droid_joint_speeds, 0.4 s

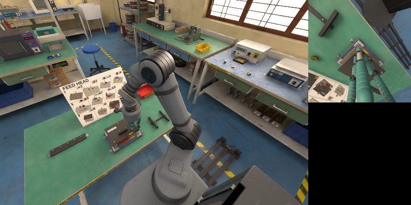R joints 58 -79 23 126 -9 37 103, 419 -30 80, 0 0 -100, -100 4 0, 25. Torso joints 727. Base. Camera 5 122 761, 56 -40 -72, -58 -81 0

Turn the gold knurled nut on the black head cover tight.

[0.07, -0.09, 0.03, -0.05, -0.02, 0.02, 1.63, 0.69, 0.000, 0.000, 0.000, 0.000]
